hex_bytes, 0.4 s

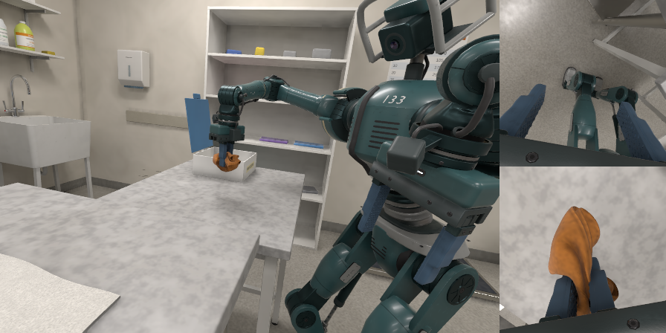R -62 199 804, -1 100 0, 68 1 73, 13. L 199 161 290, -8 98 16, -37 -18 91, 80. Base. Camera 1177, 2 25 97, 100 -9 0

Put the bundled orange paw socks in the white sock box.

B0DBC574F7FB8035D1E7480080080080080080044F800800800
